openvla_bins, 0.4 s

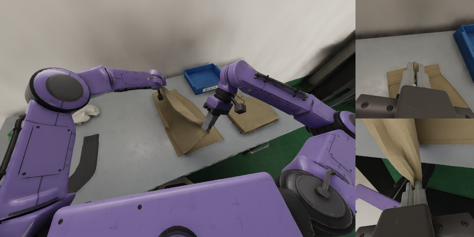R 117 34 479, -34 83 44, 82 4 57, 4. L -110 -229 739, -1 -27 96, 100 -2 1, 8. Base. Head -9 57. Camera 1440, 0 -54 -84

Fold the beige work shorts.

109 124 131 127 121 116 0 90 135 123 128 120 118 12 128 128 114 128 128
